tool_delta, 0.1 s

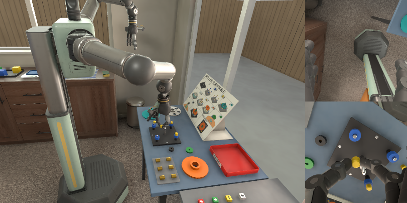R 71 581 791, 1 100 0, -69 1 72, 11, tips 0 -15 145, 23 85 142, 0 13 147, -23 86 142. L -139 280 1366, 0 100 0, 34 0 -94, 126, tips 0 76 145, 23 -74 147, 0 -74 147, -23 -74 147. Base. Camera 696, 2 48 88, 100 -4 0

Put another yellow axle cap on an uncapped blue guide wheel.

R529499521499501490489t500506498i500499500m500490496r500503498 L500500500500500500500 B500500500
